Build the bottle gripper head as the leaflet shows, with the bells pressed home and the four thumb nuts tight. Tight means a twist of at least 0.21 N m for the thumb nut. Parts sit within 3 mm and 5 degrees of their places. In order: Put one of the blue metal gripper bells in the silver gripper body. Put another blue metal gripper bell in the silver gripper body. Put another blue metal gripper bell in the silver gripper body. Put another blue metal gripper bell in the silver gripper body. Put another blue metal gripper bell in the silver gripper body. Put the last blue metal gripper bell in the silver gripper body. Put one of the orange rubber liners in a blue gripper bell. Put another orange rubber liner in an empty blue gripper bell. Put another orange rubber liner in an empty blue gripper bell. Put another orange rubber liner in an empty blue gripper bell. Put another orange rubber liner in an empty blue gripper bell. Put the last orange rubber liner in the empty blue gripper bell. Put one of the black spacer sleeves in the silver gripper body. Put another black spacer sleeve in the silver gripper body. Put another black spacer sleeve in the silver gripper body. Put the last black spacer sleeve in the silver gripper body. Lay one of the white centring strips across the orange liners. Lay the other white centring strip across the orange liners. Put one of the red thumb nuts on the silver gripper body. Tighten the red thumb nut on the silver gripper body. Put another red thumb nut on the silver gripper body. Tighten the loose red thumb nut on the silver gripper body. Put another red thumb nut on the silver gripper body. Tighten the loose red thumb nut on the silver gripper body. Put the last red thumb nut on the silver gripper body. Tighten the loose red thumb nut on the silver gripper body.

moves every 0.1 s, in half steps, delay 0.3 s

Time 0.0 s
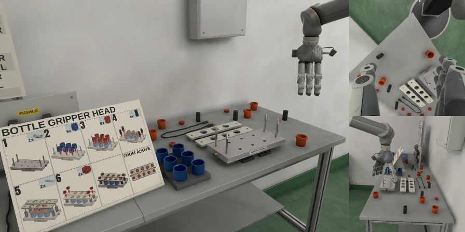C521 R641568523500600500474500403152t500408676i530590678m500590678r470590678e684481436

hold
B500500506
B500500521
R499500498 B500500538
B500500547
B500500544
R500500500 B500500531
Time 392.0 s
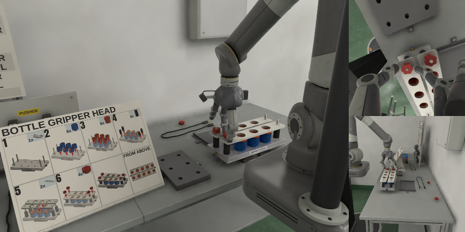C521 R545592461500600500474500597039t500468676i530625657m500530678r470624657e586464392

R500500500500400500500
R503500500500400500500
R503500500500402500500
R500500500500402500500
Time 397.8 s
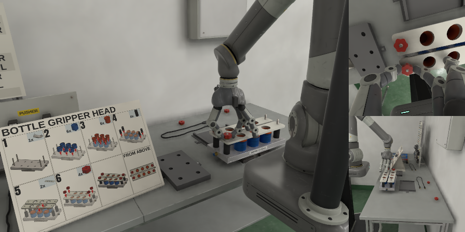C521 R545593461500600500600500501025t500475675i530599675m500524678r470595676e581465390

R498498499500574500500
R498498499500550500500
R498498499500524500500
hold
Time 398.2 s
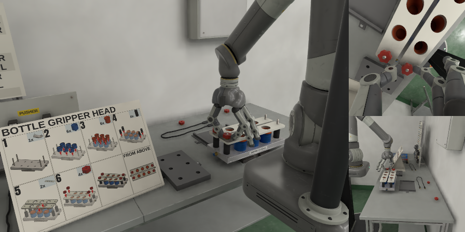C521 R545593461500600500575500434025t500475675i530599675m500524678r470595676e578465388

R498498499
hold
Rt500506499i500499500m500489497
Rt500501500i500499500m500498500
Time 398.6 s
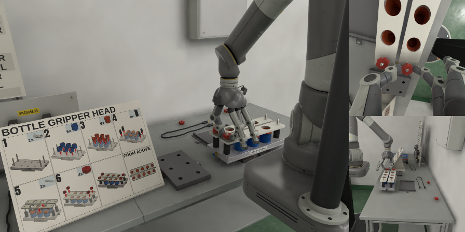C521 R545593461500600500563500422025t500475675i530599675m500524678r470595676e577465388

Rt500499500i500501500m500501500
Rt500498500i500501500m500502500
Rt500497499m500503499
Rt500496500m500503500
Rt500497500i500503498m500503500r500504498
Rt500497500i500513492r500515492
R500500500500492500500i500519487r500517491
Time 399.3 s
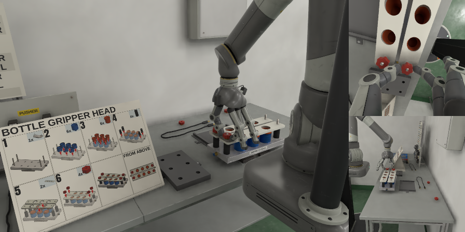C521 R545593461500600500563500423031t500472675i530599675m500527678r470595676e577465388

R500498500500474500500t500498500i500519487m500501500r500516490
R500496500500450500500i500513490r500514490
R501496498500422500500i500507494r500512491
R501498498500406500500i500503497r500509493
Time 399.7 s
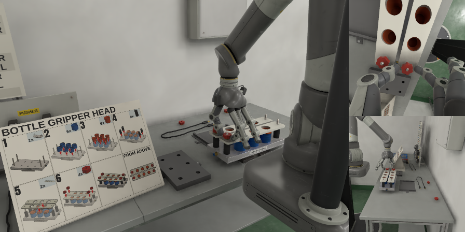C521 R545593461500600500570500429037t500469675i530616664m500529678r470611667e577465388

R498498499500402500500i500505496
R498498499500402500500i500505496
R500498500500402500500i500504496
R502500501500402500500i500501499
